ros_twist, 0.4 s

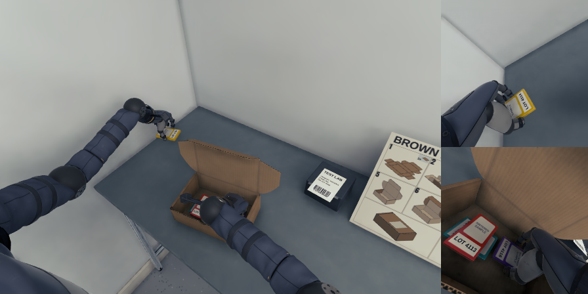R 527 -20 868, 0 0 -100, 100 2 0, 30, tips 16 19 125, 16 84 126, 7 45 63, -10 43 56, -22 42 51. L 723 355 941, 0 0 -100, -100 -9 0, 28, tips 16 -23 125, 15 -87 125, 6 -45 63, -10 -43 56, -22 -42 51. Base. Camera 114 -277 1655, 61 39 -69, 47 -88 -9

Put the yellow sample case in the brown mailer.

right_twist: {linear: {x: -0.001, y: 0.000, z: 0.026}, angular: {x: 0.00, y: 0.00, z: 0.00}}
right_gripper: {position: 0.039}
right_thumb: {thumb_x: -0.004, thumb_y: -0.051, thumb_z: 0.006}
right_index: {index_x: -0.002, index_y: 0.055, index_z: 0.005}
right_middle: {middle_x: 0.000, middle_y: -0.001, middle_z: 0.004}
right_ring: {ring_x: 0.000, ring_y: -0.002, ring_z: 0.003}
right_little: {little_x: 0.000, little_y: 0.000, little_z: 0.000}
left_twist: {linear: {x: -0.201, y: -0.090, z: 0.080}, angular: {x: -0.01, y: -0.02, z: -0.18}}
left_gripper: {position: 0.013}
left_thumb: {thumb_x: 0.000, thumb_y: 0.000, thumb_z: 0.000}
left_index: {index_x: 0.000, index_y: 0.000, index_z: 0.000}
left_middle: {middle_x: 0.000, middle_y: 0.000, middle_z: 0.000}
left_ring: {ring_x: 0.000, ring_y: 0.000, ring_z: 0.000}
left_little: {little_x: 0.000, little_y: 0.000, little_z: 0.000}
cmd_vel: {linear: {x: 0.000, y: 0.000}, angular: {z: 0.000}}
